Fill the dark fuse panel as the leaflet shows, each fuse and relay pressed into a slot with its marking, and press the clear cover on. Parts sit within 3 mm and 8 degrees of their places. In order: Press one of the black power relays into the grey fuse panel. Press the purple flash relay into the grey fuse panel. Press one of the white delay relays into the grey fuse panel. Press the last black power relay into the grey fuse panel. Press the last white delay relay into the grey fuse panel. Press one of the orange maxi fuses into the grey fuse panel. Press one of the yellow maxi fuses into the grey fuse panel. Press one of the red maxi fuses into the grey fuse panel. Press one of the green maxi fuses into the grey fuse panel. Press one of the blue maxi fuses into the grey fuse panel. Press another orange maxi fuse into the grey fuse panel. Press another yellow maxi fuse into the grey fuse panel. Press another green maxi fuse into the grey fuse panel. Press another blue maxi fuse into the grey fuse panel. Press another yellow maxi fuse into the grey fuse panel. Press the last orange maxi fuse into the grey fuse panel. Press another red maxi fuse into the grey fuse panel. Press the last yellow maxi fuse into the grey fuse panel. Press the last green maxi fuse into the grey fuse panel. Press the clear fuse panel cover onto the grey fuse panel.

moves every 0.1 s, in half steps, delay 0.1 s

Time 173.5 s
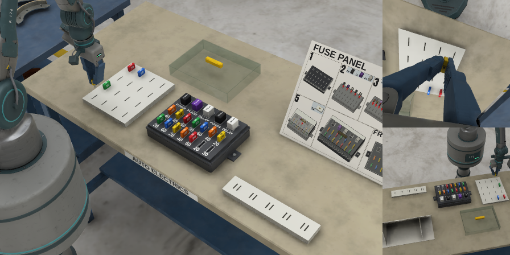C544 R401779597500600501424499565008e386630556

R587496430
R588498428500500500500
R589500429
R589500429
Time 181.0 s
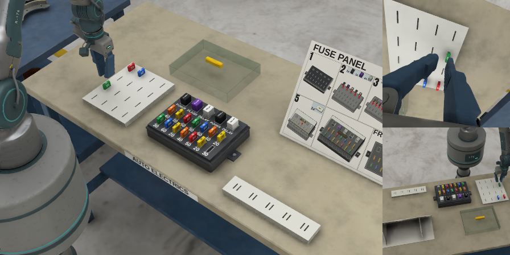C544 R400788617501600499425501566019e384642572

R499520498
hold
hold
hold
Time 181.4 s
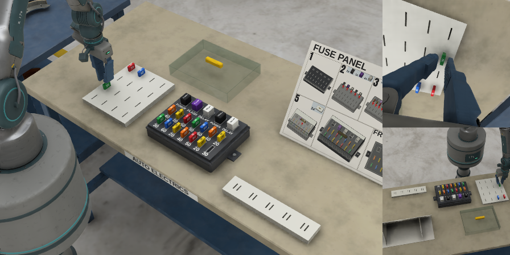C544 R400792618500600500425500566019e385644574

hold
hold
R502498499
R503498497
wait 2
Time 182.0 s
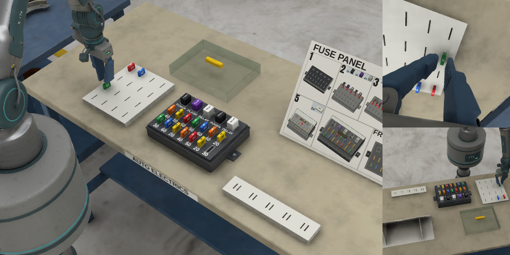C544 R400792618500600500425500566019e385644574

hold
R499508496
R499518496
R500528497
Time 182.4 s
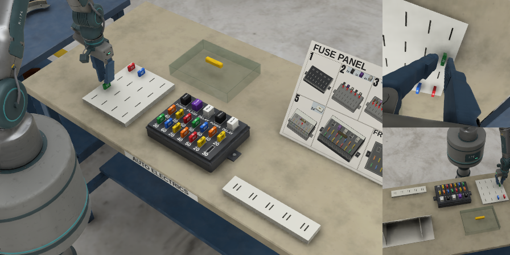C544 R400794617500600500425500566019e386646575

R502528499
R502524496
R502516496
hold
